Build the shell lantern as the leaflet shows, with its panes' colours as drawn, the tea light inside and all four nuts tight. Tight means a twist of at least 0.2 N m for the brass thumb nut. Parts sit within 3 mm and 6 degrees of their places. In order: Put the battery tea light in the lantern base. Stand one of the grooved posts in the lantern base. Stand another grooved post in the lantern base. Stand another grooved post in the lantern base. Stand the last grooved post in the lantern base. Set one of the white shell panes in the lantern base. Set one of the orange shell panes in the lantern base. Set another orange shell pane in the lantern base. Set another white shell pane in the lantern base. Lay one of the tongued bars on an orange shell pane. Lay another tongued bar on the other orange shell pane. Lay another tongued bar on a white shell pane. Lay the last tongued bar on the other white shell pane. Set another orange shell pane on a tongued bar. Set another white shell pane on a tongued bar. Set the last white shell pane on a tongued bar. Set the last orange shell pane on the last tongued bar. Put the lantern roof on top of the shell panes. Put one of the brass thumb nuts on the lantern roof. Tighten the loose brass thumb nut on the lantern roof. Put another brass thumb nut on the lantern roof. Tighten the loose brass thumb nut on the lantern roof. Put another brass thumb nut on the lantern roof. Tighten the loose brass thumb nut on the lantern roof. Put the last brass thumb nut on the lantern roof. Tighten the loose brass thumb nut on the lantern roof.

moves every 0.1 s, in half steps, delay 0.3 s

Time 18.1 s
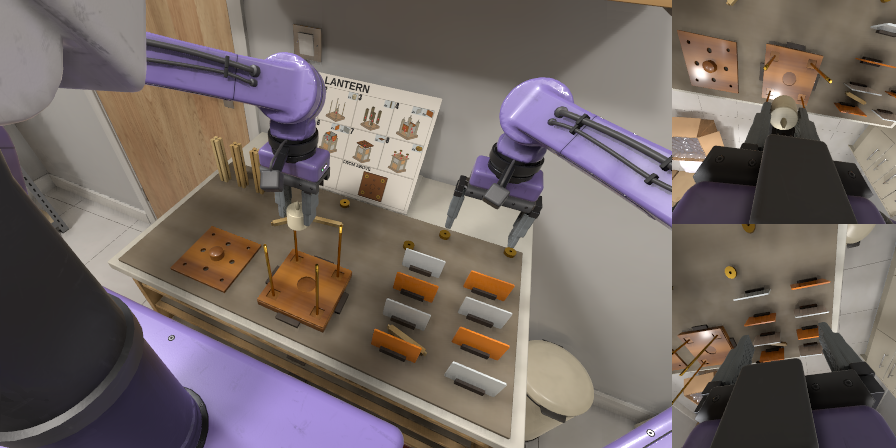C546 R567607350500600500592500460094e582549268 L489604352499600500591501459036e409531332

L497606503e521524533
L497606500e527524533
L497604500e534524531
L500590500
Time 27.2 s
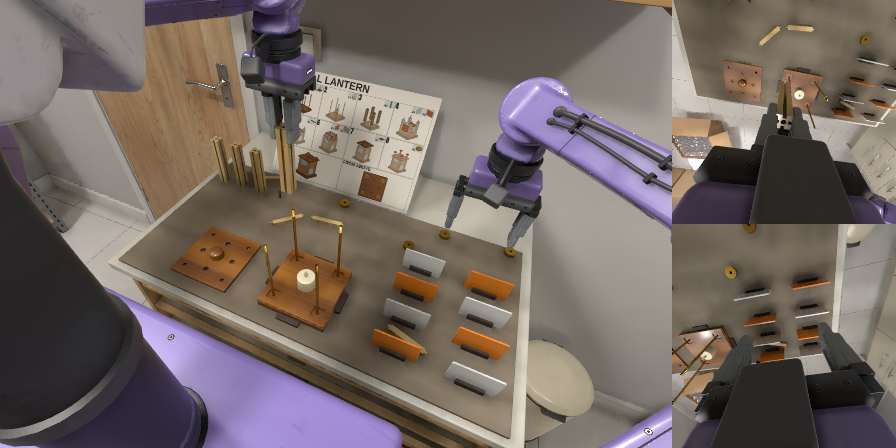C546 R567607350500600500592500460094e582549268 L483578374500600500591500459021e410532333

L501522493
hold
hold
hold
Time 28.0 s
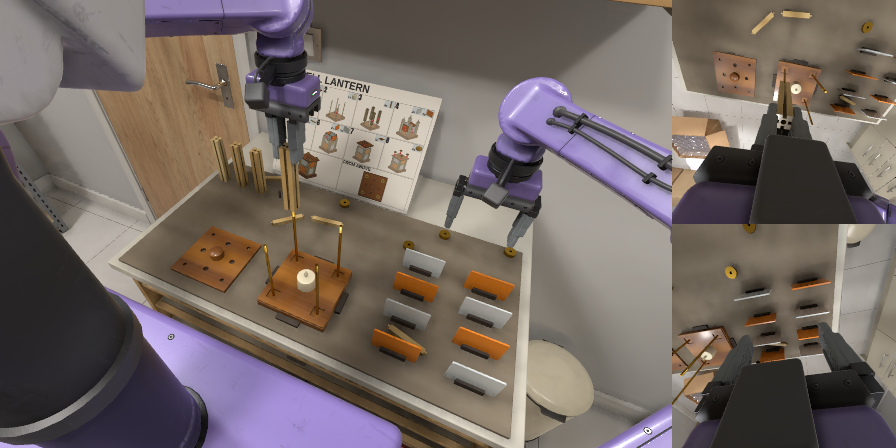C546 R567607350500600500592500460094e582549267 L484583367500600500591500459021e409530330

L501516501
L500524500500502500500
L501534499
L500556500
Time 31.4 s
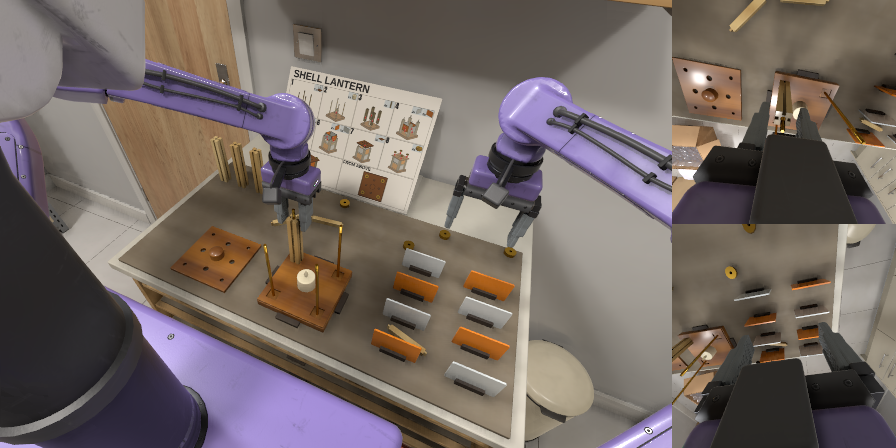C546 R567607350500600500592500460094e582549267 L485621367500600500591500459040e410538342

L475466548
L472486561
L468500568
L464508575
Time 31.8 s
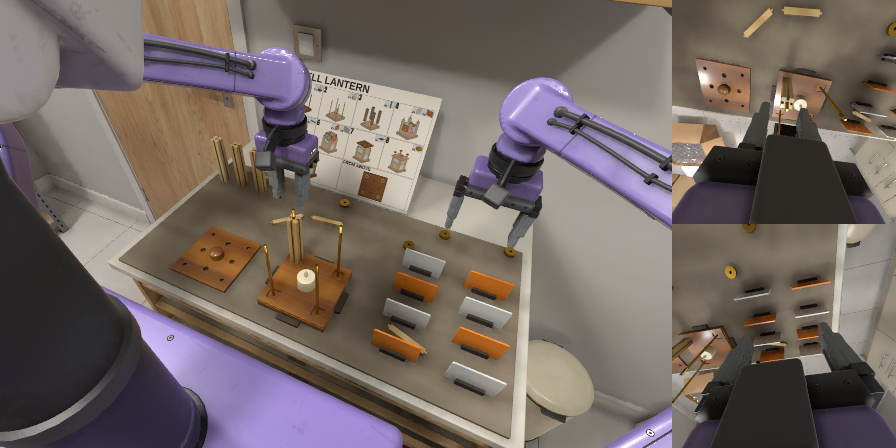C546 R567607350500600500592500460094e582549267 L483606371500600500591500459040e407536339

L459516587500500500500e487530532
L452522600e489538539
L447526612
L445526617
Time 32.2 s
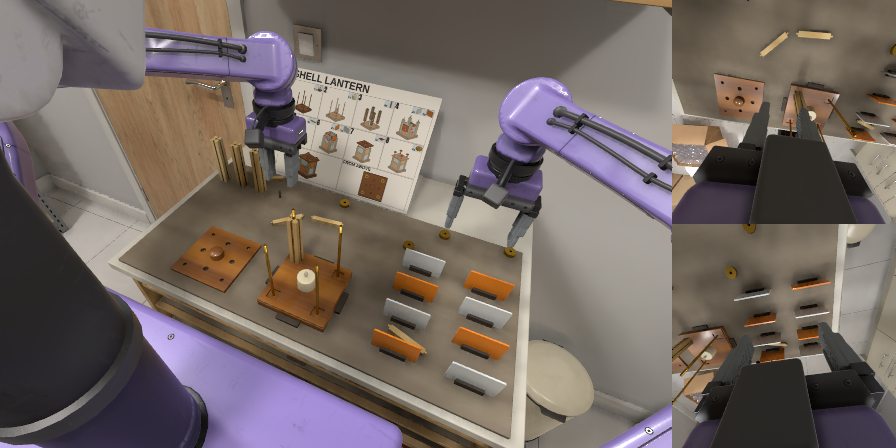C546 R567607350500600500592500460094e582549267 L477606384500600500591500459040e406538341

L445522617
L446520616
L447522614
L450522611e529556543
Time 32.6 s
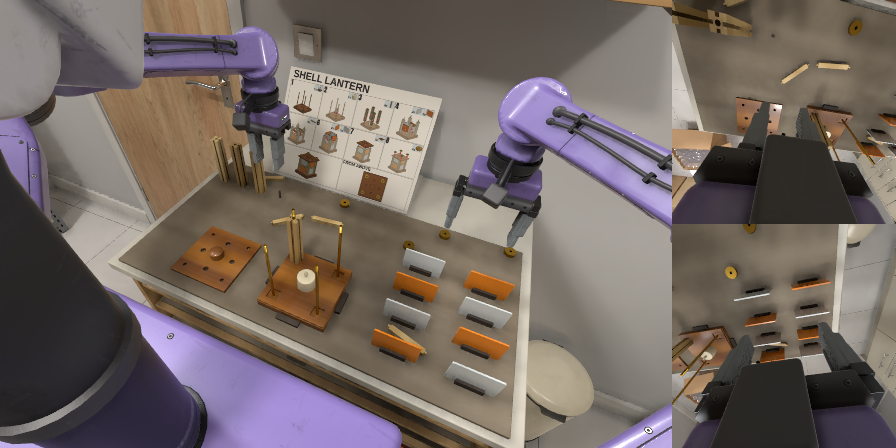C546 R567607350500600500592500460094e582549267 L467611404500600499591499459040e405546349

L458522594
L471522568
L483518539
L494510516
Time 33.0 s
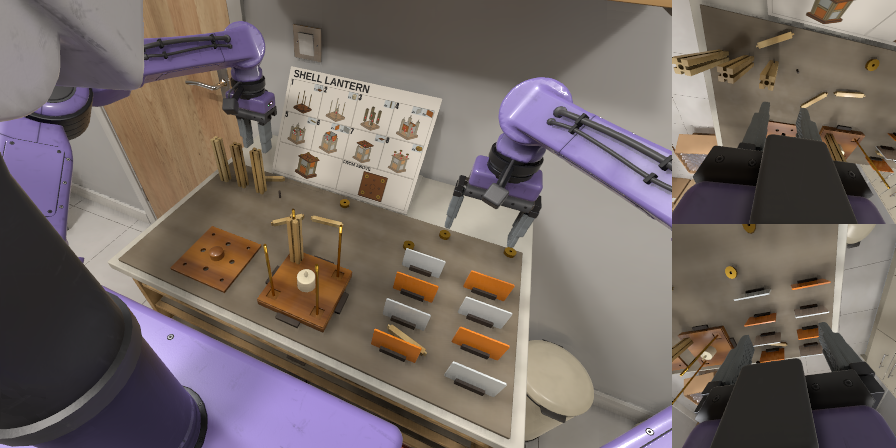C546 R567607350500600500592500460094e582549267 L458615425500600499591499459040e409554356

L499502504
hold
hold
hold
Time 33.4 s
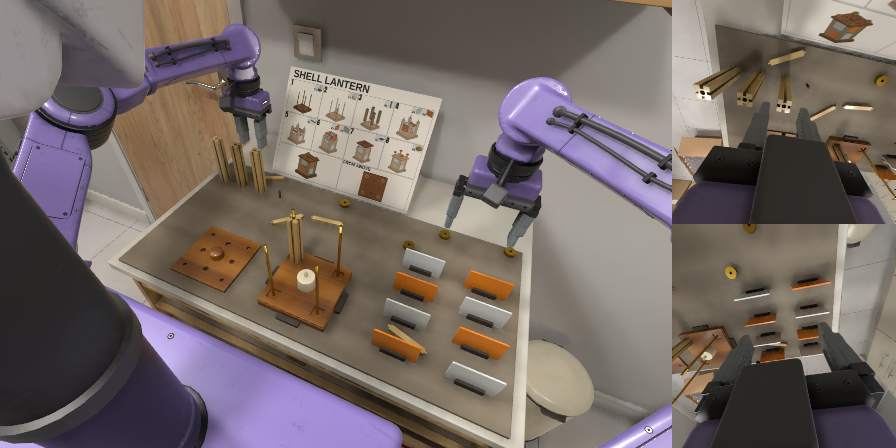C546 R567607350500600500592500460094e582549267 L454618432500600499591500459040e412560360

L501510499
L501522499
L500536497
L501542499
L501540499
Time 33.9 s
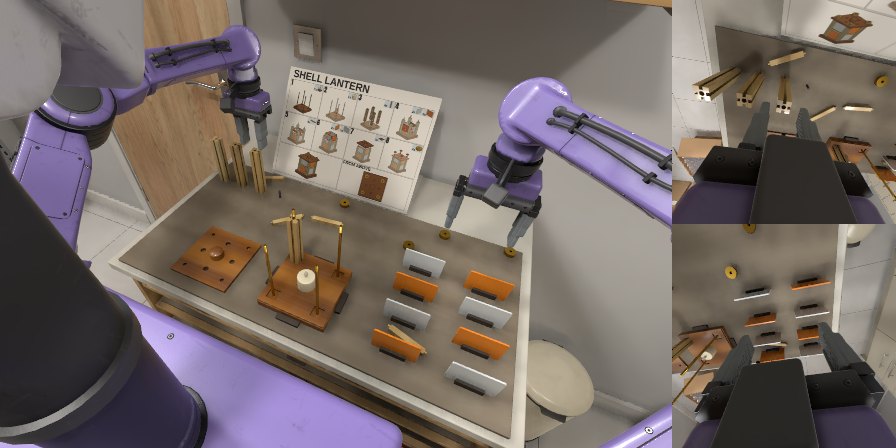C546 R567607350500600500592500460094e582549268 L455619432500600500591500459040e412560360

L501532499
L500518500
hold
hold
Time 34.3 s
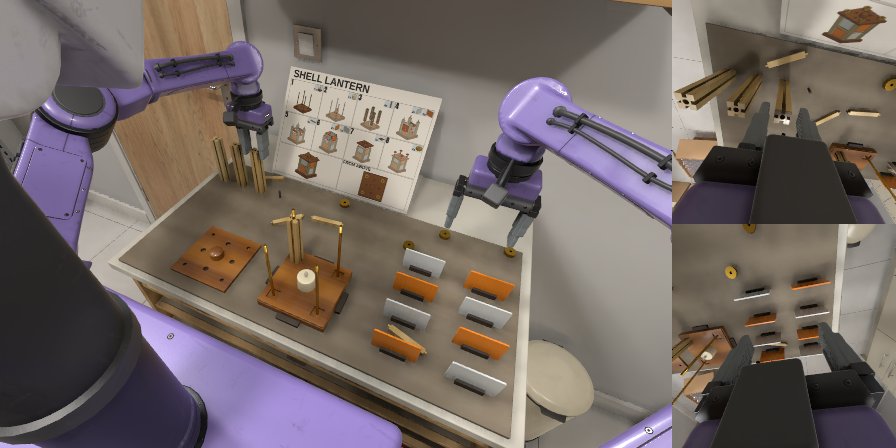C546 R567607350500600500592500460094e582549268 L455626432500600500591500459040e412562360

L500500500500502500460
hold
L500500500500500500500
hold
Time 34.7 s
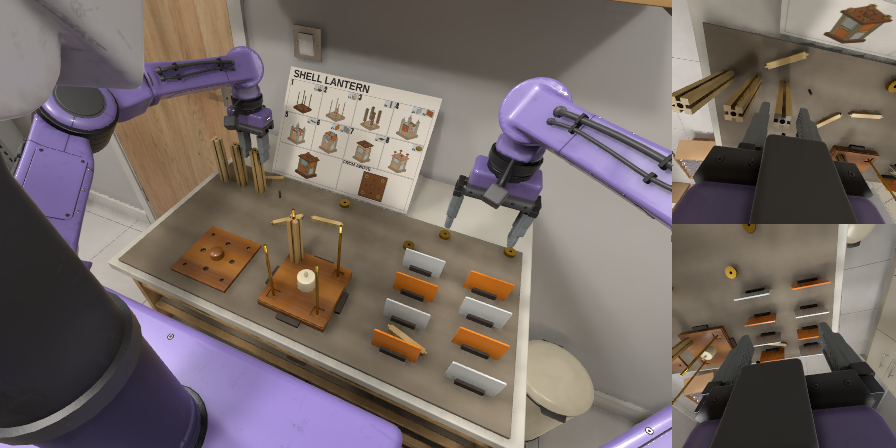C546 R567607350500600500592500460094e582549268 L455628432500600500591500459040e411563361

L501496499
L499480499
L499458499
L501430496
L504412487e499474486
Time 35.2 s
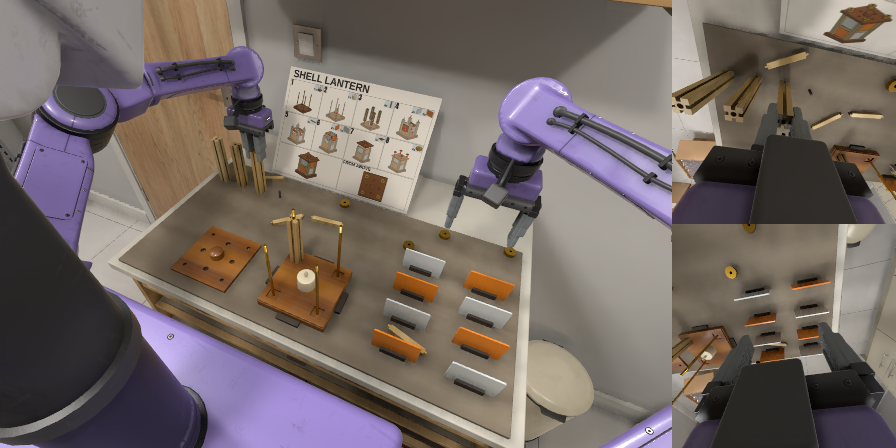C546 R567607350500600500592500460094e582549268 L455628432500600500591500459021e411563361

L508414459
L514428429
L520440404
L522448393
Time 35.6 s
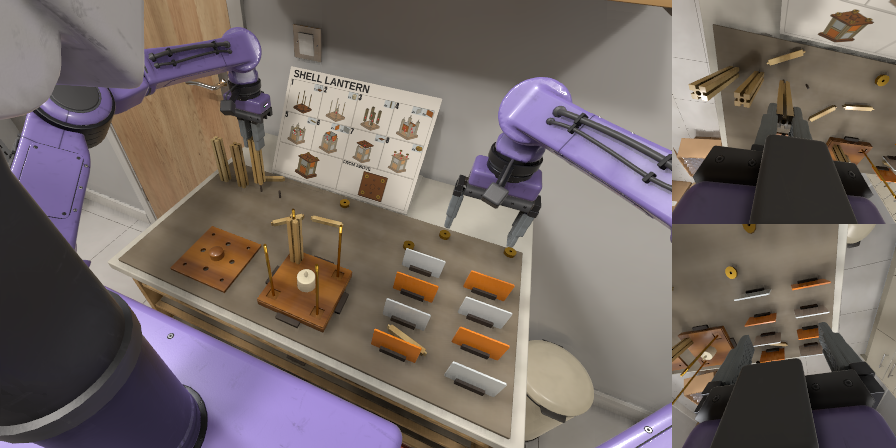C546 R567607350500600500592500460094e582549268 L455617431500600500591500459021e412559359

L524450387
L526452383e462456449
L527452381e465460449
L527452381e474462449
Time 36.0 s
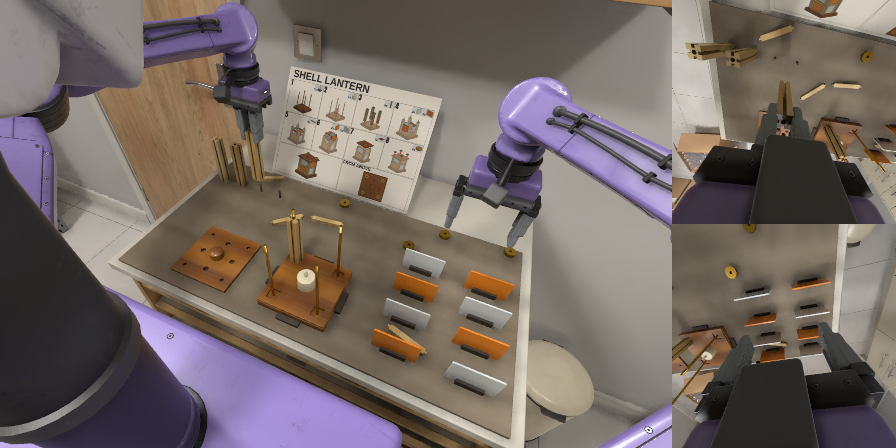C546 R567607350500600500592500460094e582549268 L458605416500600501591500459021e404549351

L526452383e481462447
L526450383e485464446
L527448384e484472455
L526448386e480488471
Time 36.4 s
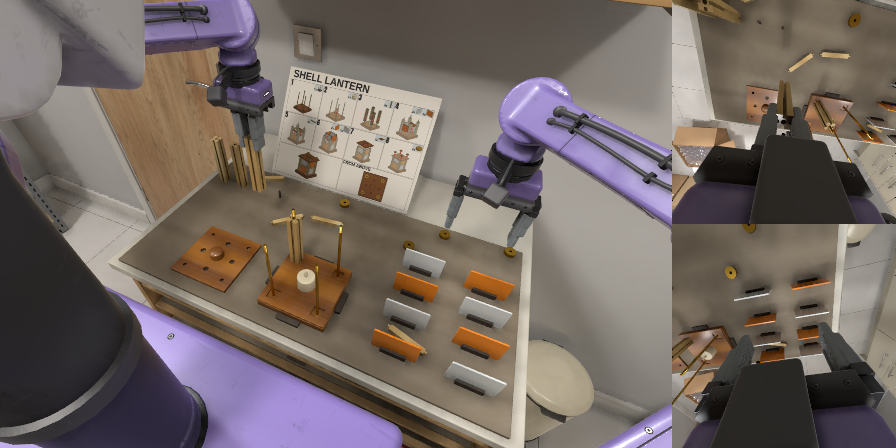C546 R567607350500600500592500460094e582549268 L463596394500600501591500459021e398540342

L524450387e480500490
L525454393e484506499
L521460406e492508506
L519470420e496508510
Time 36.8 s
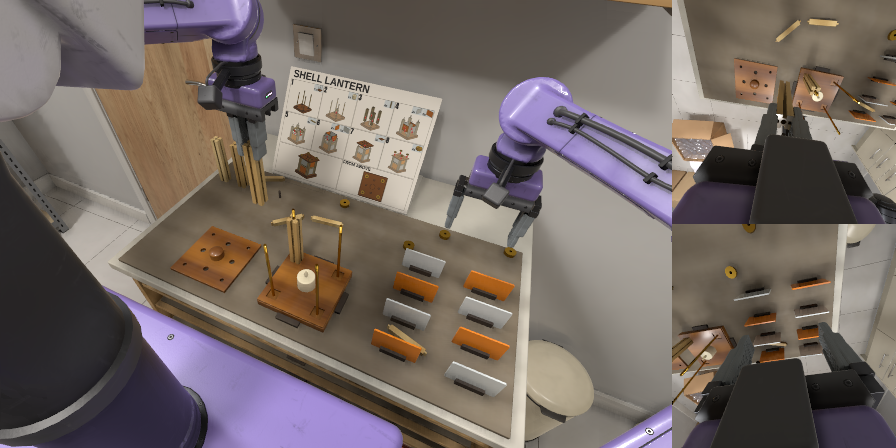C546 R567607350500600500592500460094e582549268 L468586373500600501591500459021e394535333

L515482430e498508511
L514494437e501508511
L510510450e501514517
L507520466e498518523
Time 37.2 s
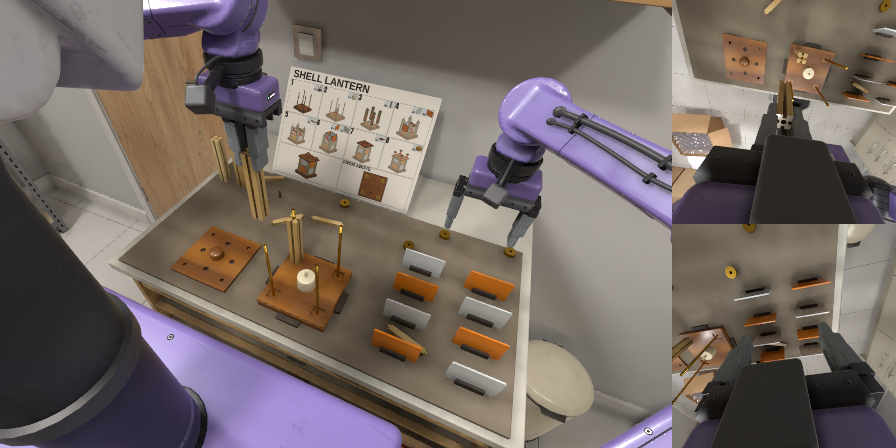C546 R567607350500600500592500460094e582549268 L472579355500600501591500459021e392537333

L503524481e497516521
L500522492
L500516497
hold
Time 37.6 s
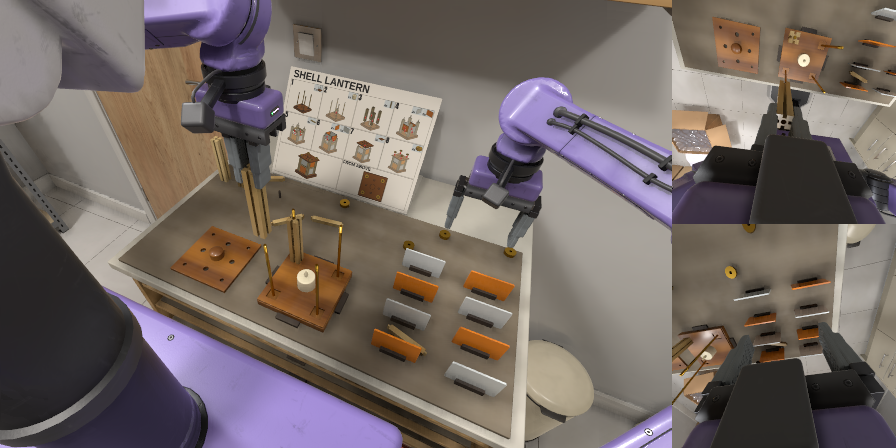C546 R567607350500600500592500460094e582549267 L474579346500600500591500459021e392539336

hold
hold
L500502500
L501508499
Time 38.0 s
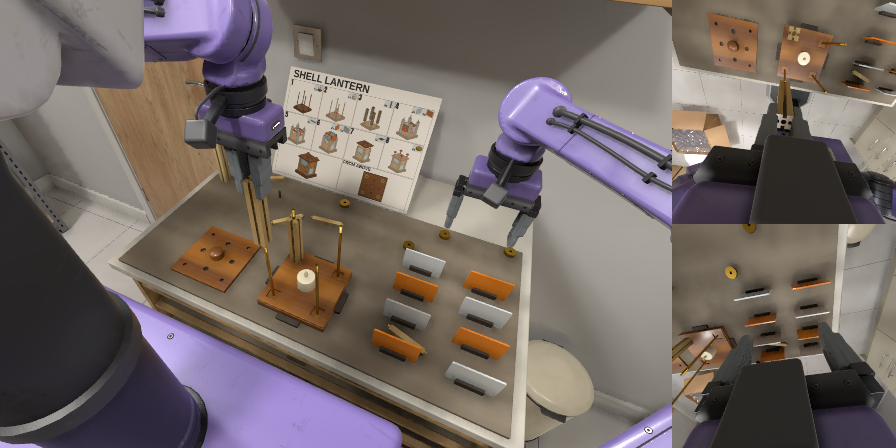C546 R567607350500600500592500460094e582549268 L474583345500600500591500459021e391540338

L501512499
L501514499
L501524499
L500536497
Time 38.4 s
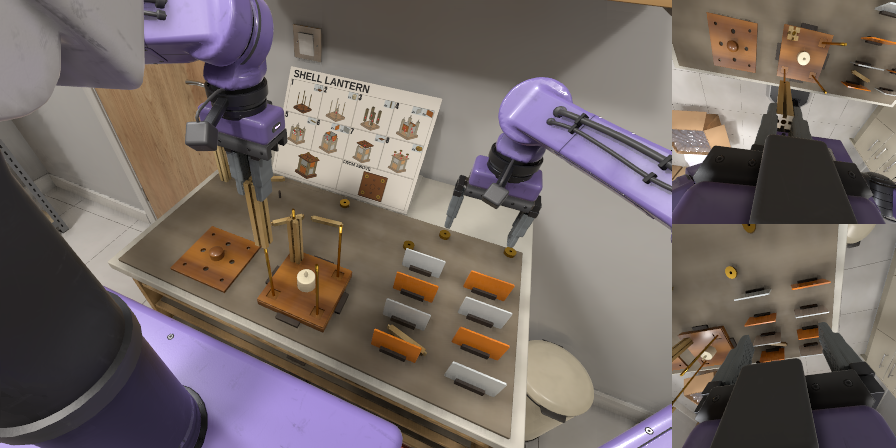C546 R567607350500600500592500460094e582549267 L474583345500600500591500459021e391540338

L500558497
L499576499e493528526
L498594496e494534533
L500596497e499532531
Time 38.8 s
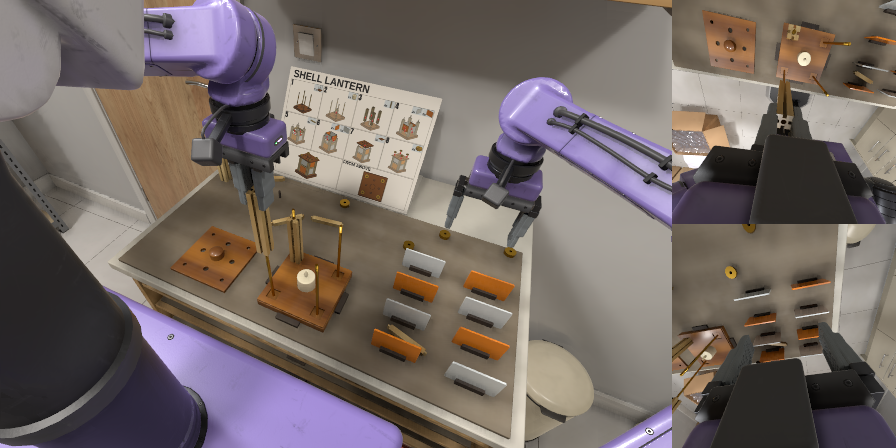C546 R567607350500600500592500460094e582549267 L474589344500600500591500459021e391541339

L500596497e503530530
L503592497e506530529
L503578497
L501560499
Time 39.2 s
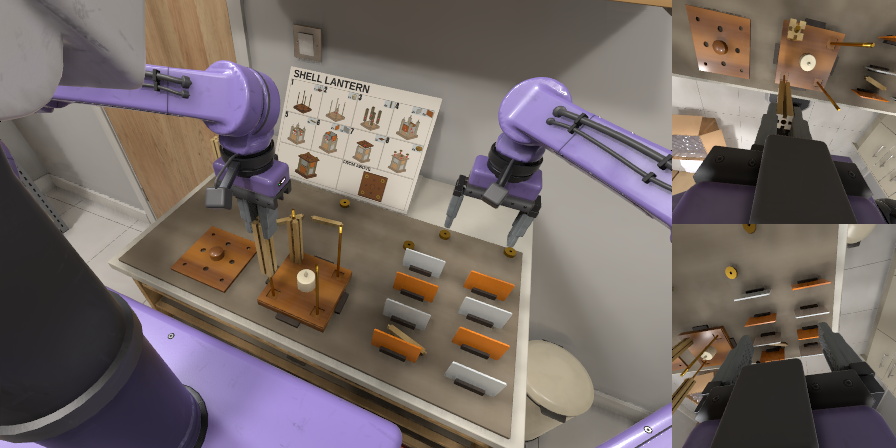C546 R567607350500600500592500460094e582549267 L474605344500600500591500459021e390546344

L500540500
L500526500
hold
hold
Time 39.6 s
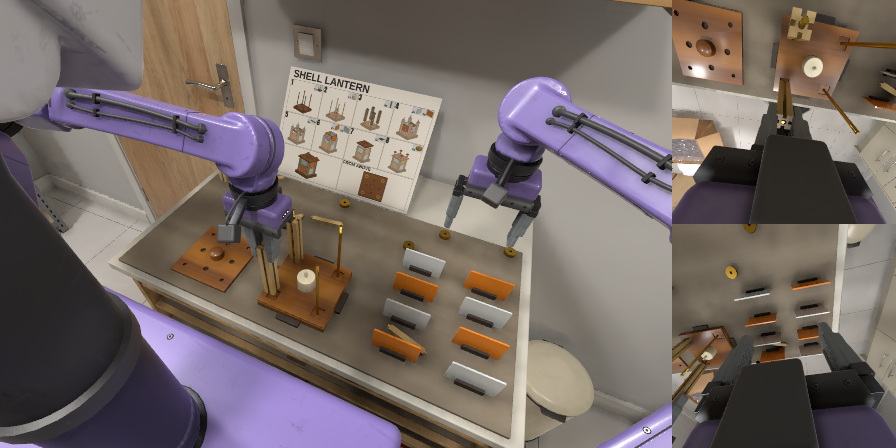C546 R567607350500600500592500460094e582549267 L474619344500600500591500459021e392551348

hold
L501510501
L501520501
L501518501
L500510500
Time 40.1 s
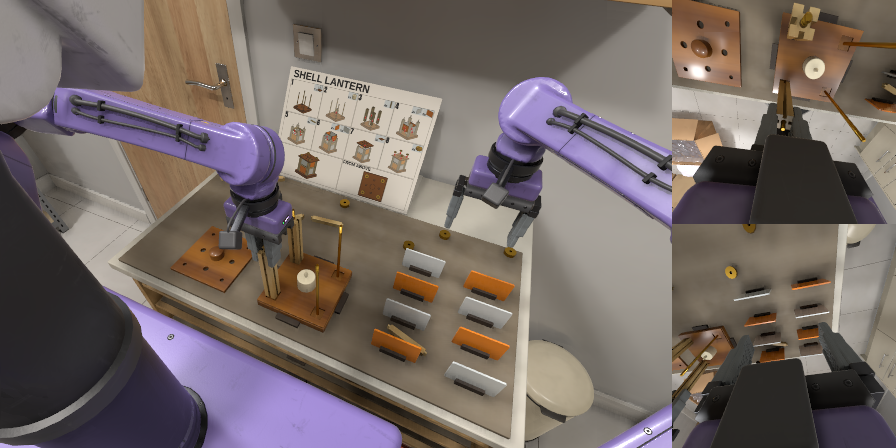C546 R567607350500600500592500460094e582549267 L474621344500600500591500459021e392552349

hold
hold
hold
L500504500500500500519
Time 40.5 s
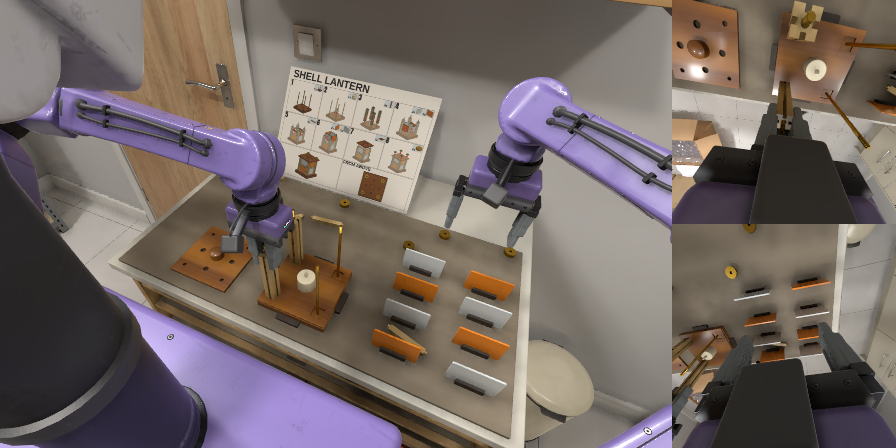C546 R567607350500600500592500460094e582549267 L474624344500600500591500459021e392552350

hold
hold
hold
L500488500
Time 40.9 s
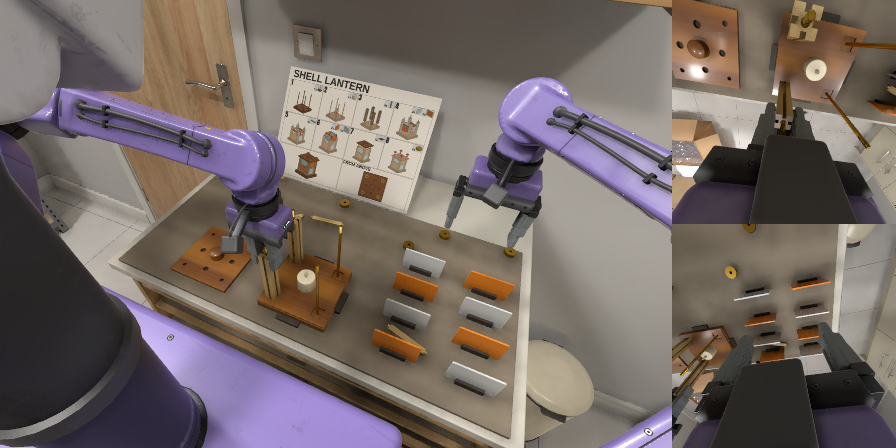C546 R567607350500600500592500460094e582549267 L474624344500600500591500459040e392552350

L501472501e496496496
L502444504e494488489
L502418504e492478479
L496412510e490476475
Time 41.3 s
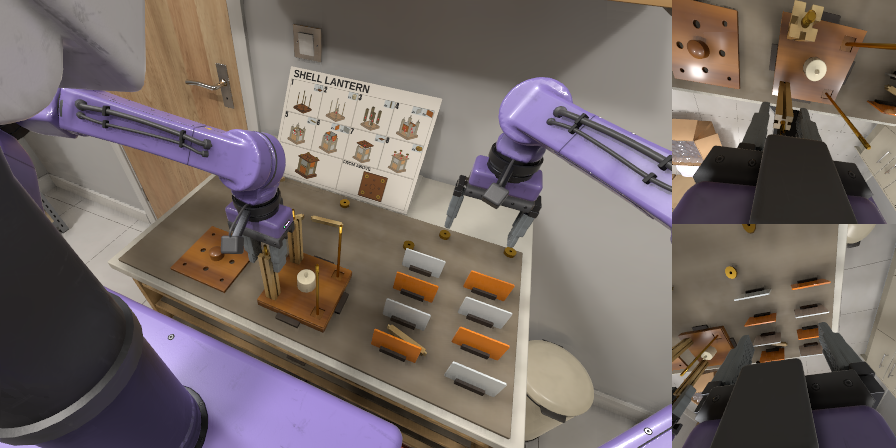C546 R567607350500600500592500460094e582549267 L474623344500600500591500459040e392552350

L491432522
L482460549
L471486579
L464504605
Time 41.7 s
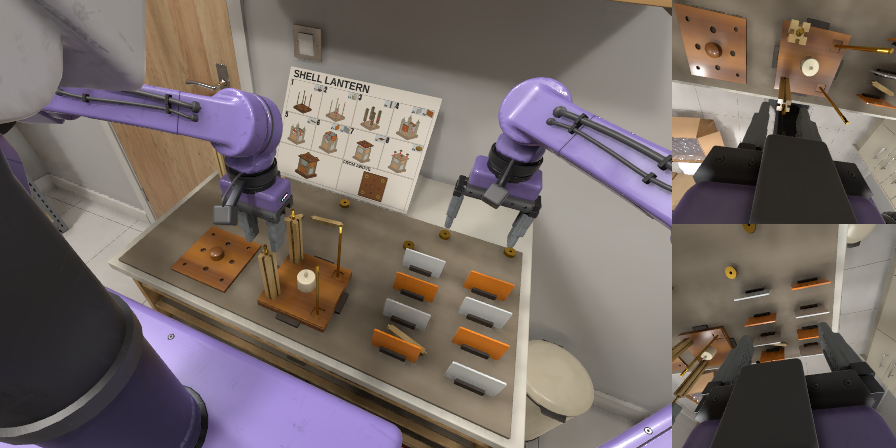C546 R567607350500600500592500460094e582549268 L474609346500600500591500459040e391549347

L459514617e477540519
L459516619e481540521
L459516619e488538519
L457516618e495532517
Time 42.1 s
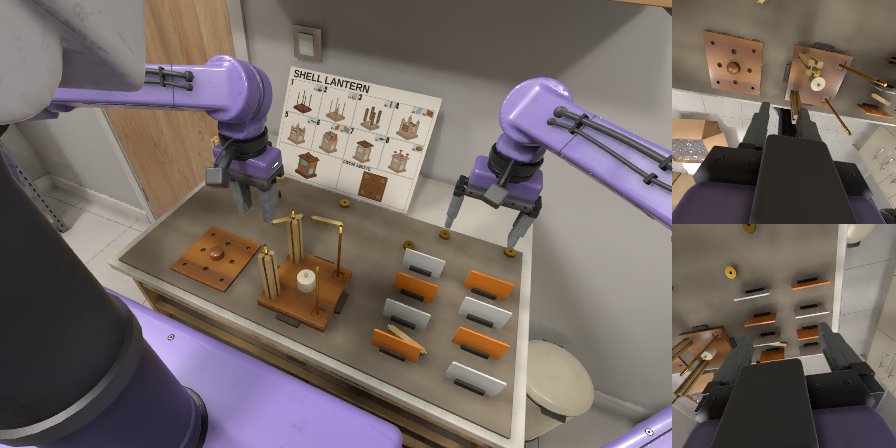C546 R567607350500600500592500460094e582549267 L469607361500600499591499459040e387551346

L457516618e498528517
L456516617e504524517
L453516617e509524519
L452516618e517524520
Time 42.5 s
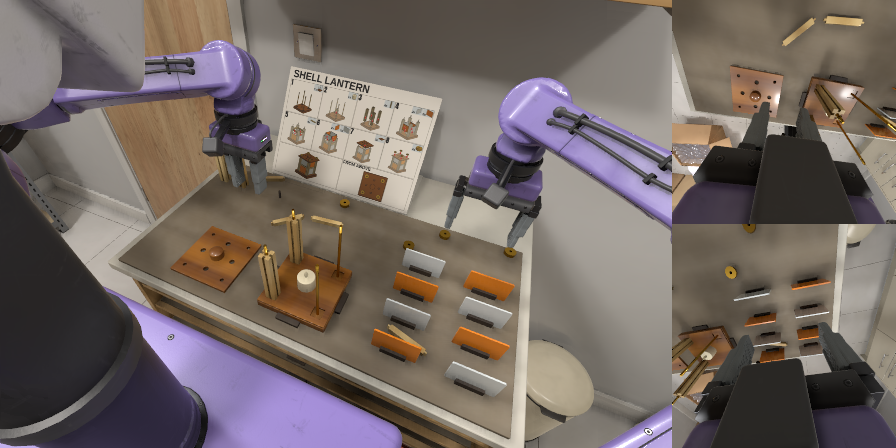C546 R567607350500600500592500460094e582549267 L461609382500600499591499459040e384558350

L452514621e524524524
L453514623
L455512621
L457512618
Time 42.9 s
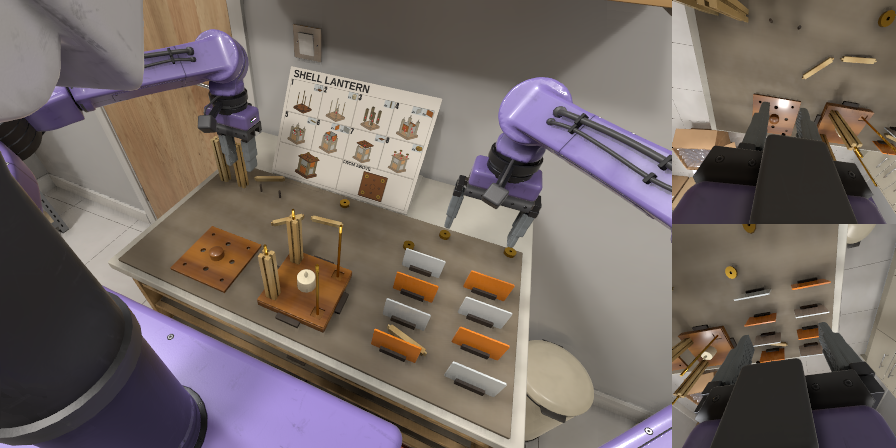C546 R567607350500600500592500460094e582549267 L453612404500600499591499459040e386563354

L460512612
L466514594
L478518566
L486516539
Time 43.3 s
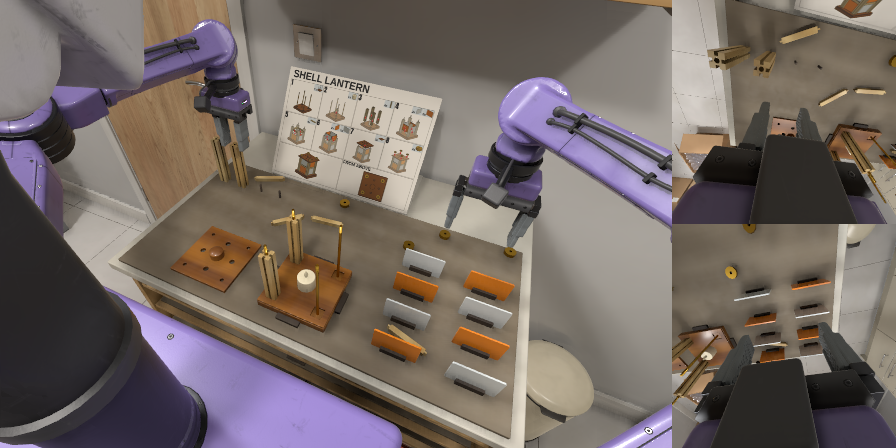C546 R567607350500600500592500460094e582549267 L444614426500600499591499459040e394567359

L495508517
hold
hold
hold
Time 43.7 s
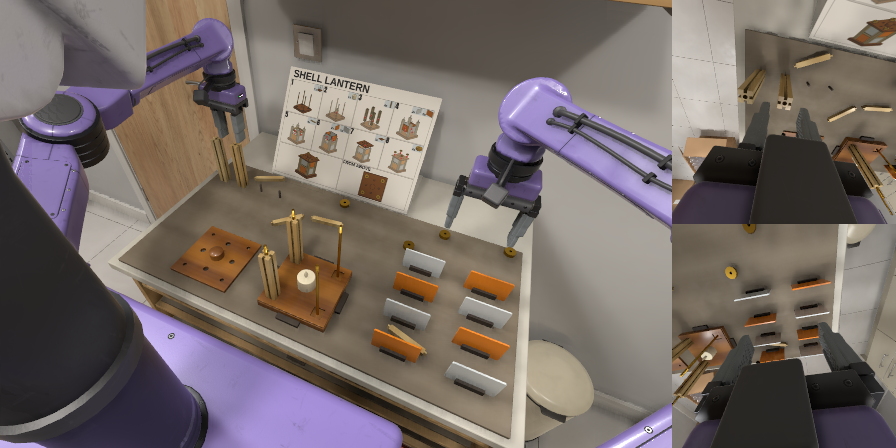C546 R567607350500600500592500460094e582549267 L440617437500600499591499459040e403570363

hold
L501512501
L504524501
L504538501e495522506
L504544501e492520503
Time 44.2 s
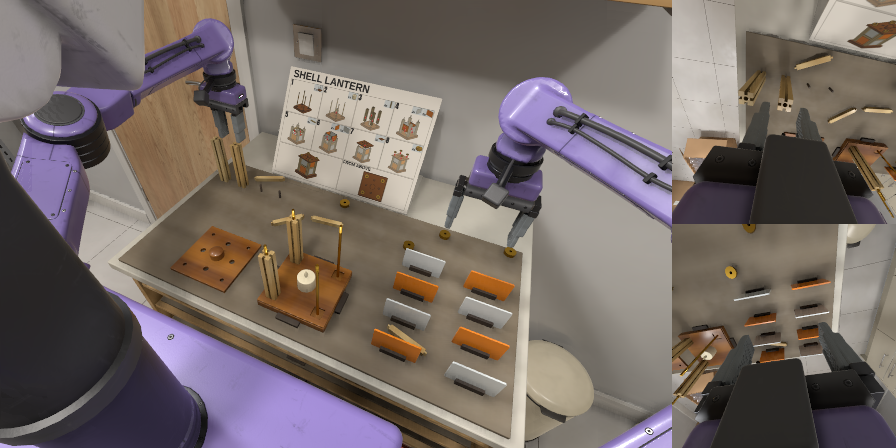C546 R567607350500600500592500460094e582549267 L440617438500600500591500459040e404571363

L501542501e493518505
L501532501
L500520500
hold
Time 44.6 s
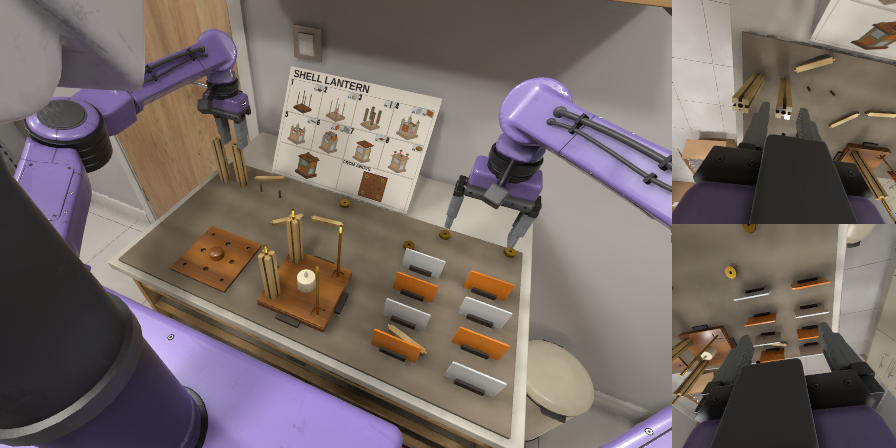C546 R567607350500600500592500460094e582549268 L441623438500600500591500459040e403573364

hold
L500500500500500500460
hold
hold
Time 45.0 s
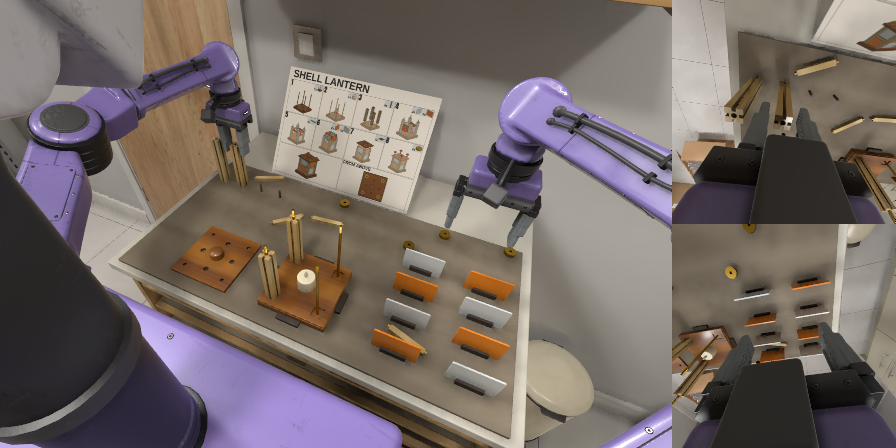C546 R567607350500600500592500460094e582549268 L441628438500600500591500459040e402575364

hold
L501496499
L500478497
L500456497
L503428494
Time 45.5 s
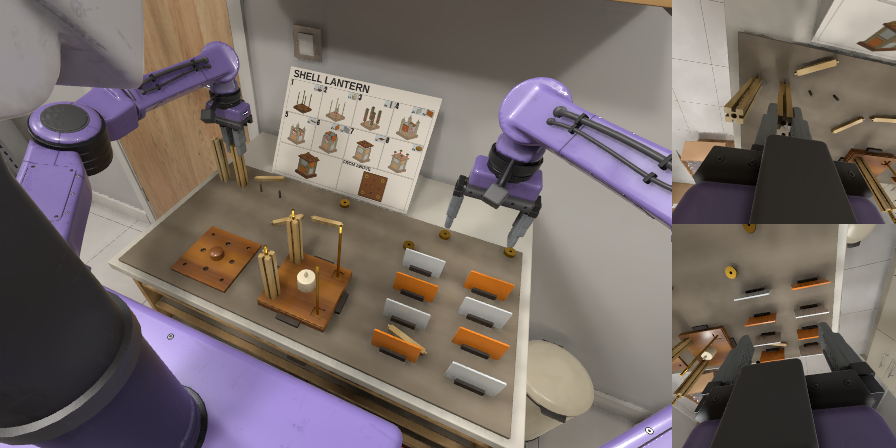C546 R567607350500600500592500460094e582549268 L441628438500600500591500459021e403575364

L511410485
L529414462
L549430437e484462482
L563446416e475464480
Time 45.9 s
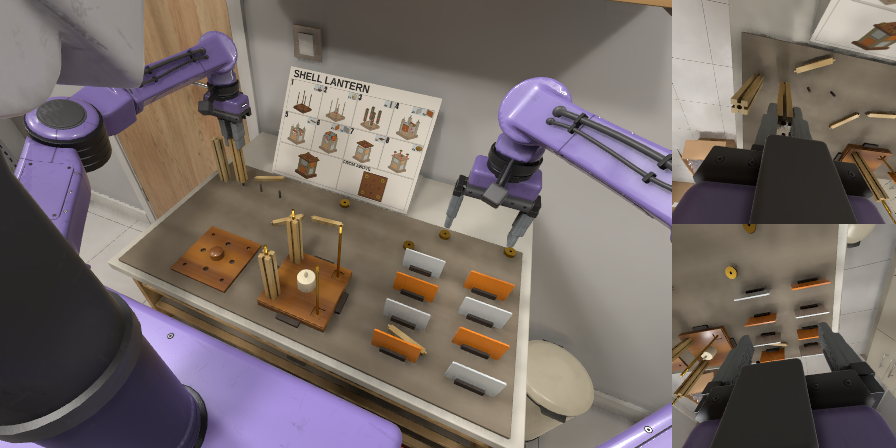C546 R567607350500600500592500460094e582549268 L441621438500600500591500459021e403572363

L571452407e481464480
L575452403e490460478
L577452400e500460479
L580452400e510458480
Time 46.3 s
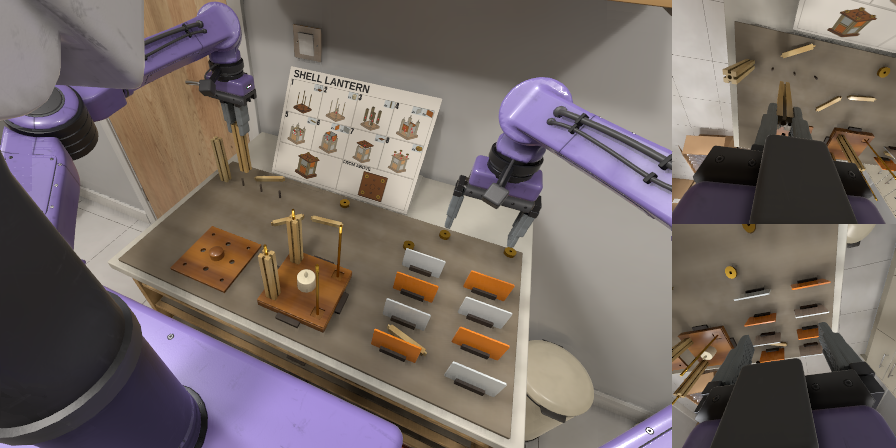C546 R567607350500600500592500460094e582549268 L449607428500600501591500459021e401565360

L583456400e520458481
L583456403e529458480
L583458405e536460478
L580456406e540460477
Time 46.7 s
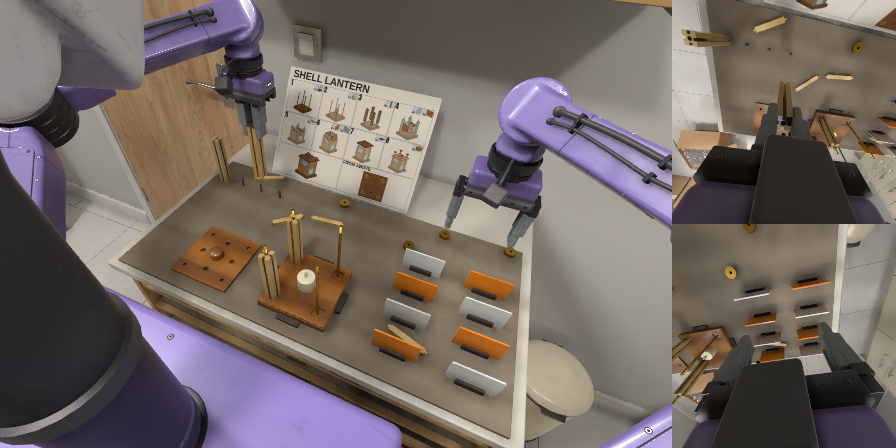C546 R567607350500600500592500460094e582549268 L463598410500600501591500459021e400557356

L579456404e541460475
L576454404e544460472
L575454406e548460471
L576456404e554462468
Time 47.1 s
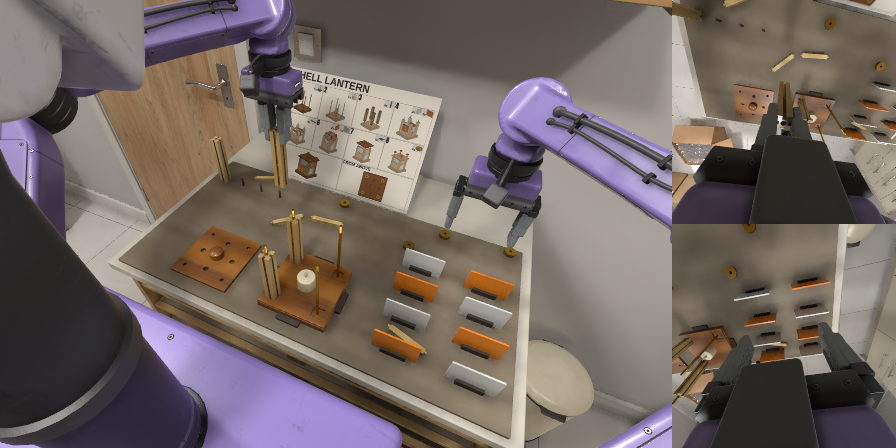C546 R567607350500600500592500460094e582549268 L478590393500600500591500459021e406549352

L579458404e556464465
L578470403e556470465
L572484409e552478469
L553502432
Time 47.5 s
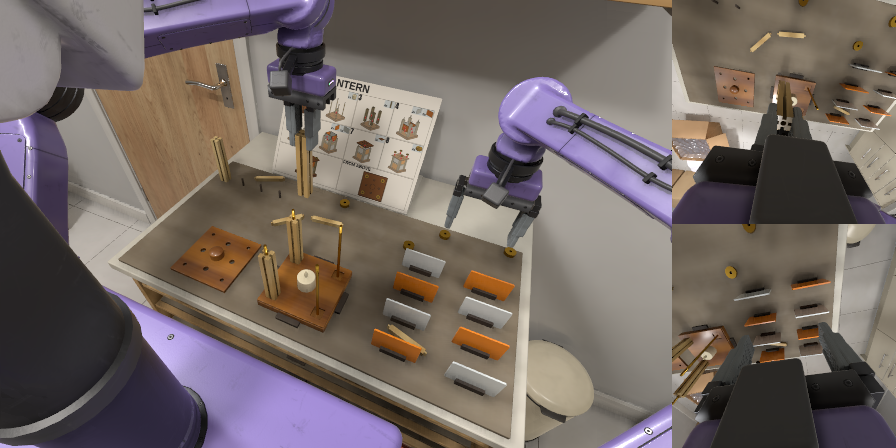C546 R567607350500600500592500460094e582549268 L492582376500600500591500459021e415542347

L534518460
L515526484
L504524496
L500516500
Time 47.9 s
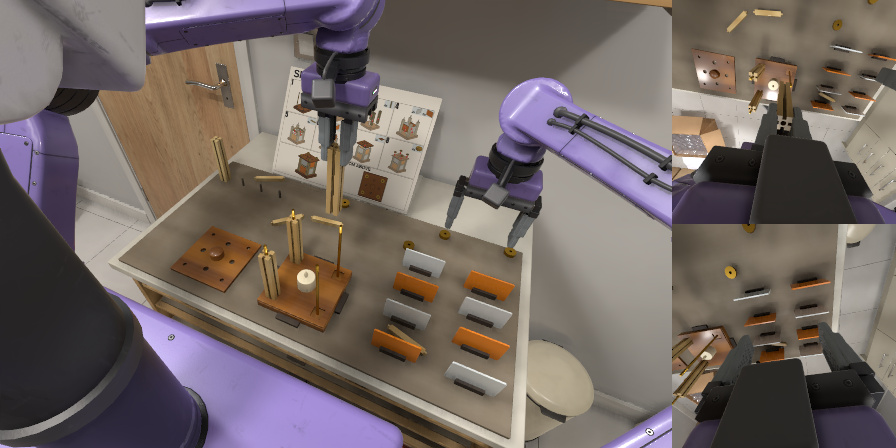C546 R567607350500600500592500460094e582549268 L505578359499600500591501459021e425537341

hold
hold
hold
hold
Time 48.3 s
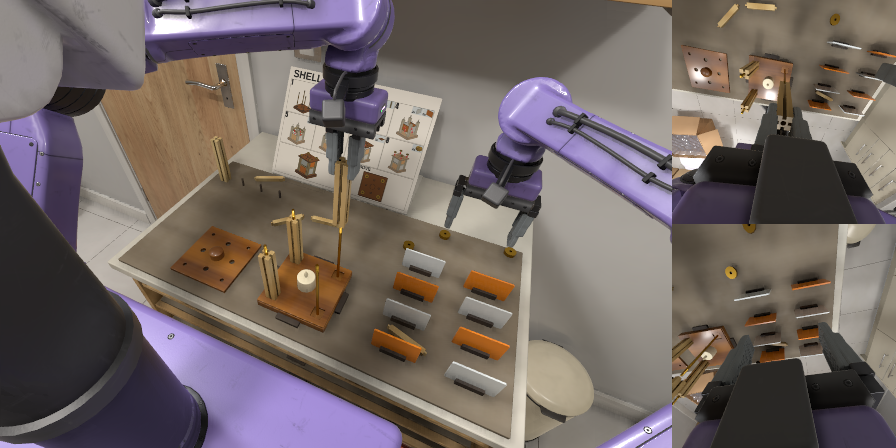C546 R567607350500600500592500460094e582549268 L507583357500600500591500459021e425538341

L501502501500498500500
L501506501
L501510501
L501514501
L501524501
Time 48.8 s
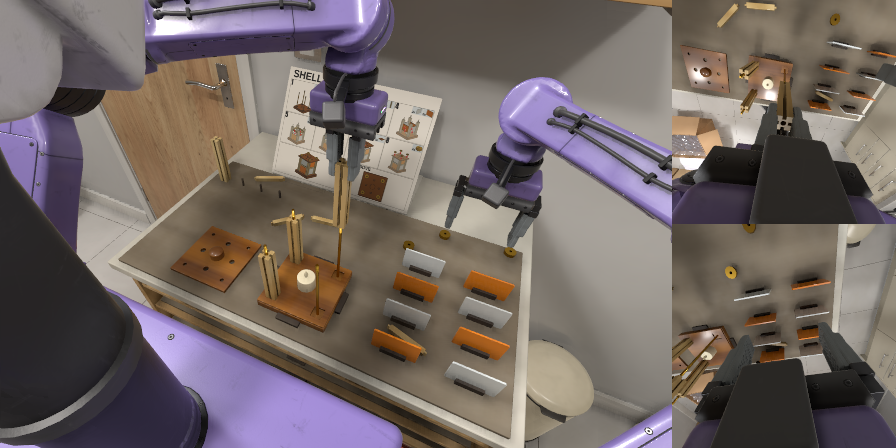C546 R567607350500600500592500460094e582549267 L507583357500600500591500459021e425538341

L500536500e496512516
L500558500e494518522
L500576500e493522526
L497590500e494526527
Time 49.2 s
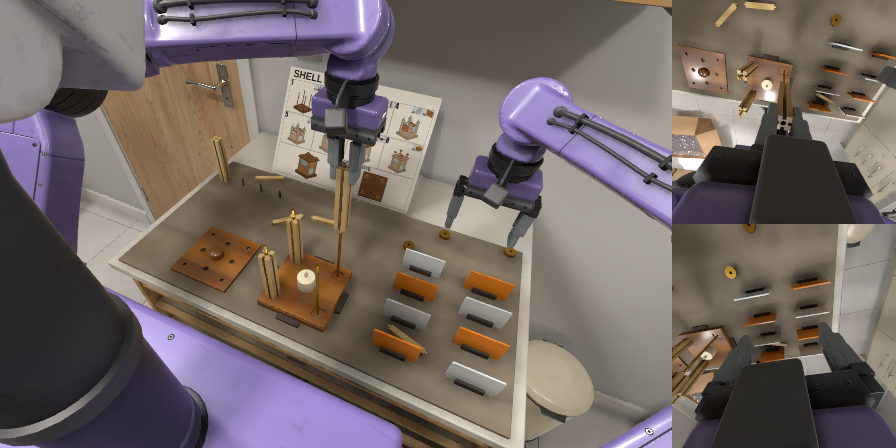C546 R567607350500600500592500460094e582549267 L507586357500600500591500459021e426539342

L497594500e494528527
L497596500e497528527
L497592497e500528524
L497578500e502524521
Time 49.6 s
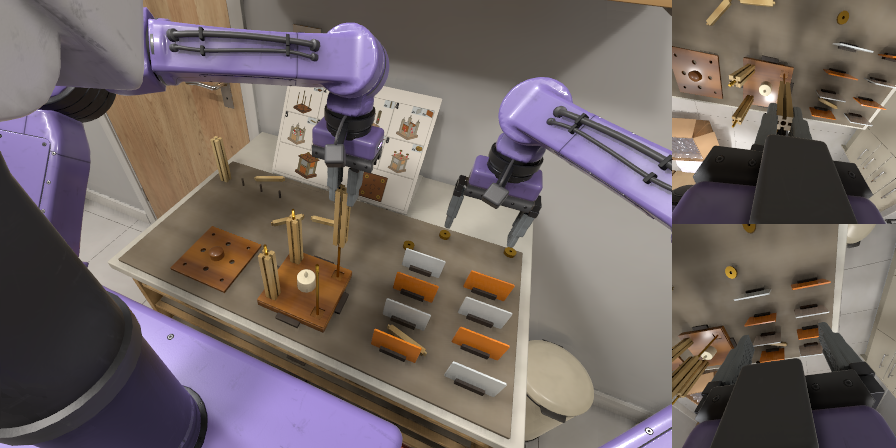C546 R567607350500600500592500460094e582549267 L507598357500600500591500459021e425542346

L497560500e502520515
L500542500
L499528499
L499514499
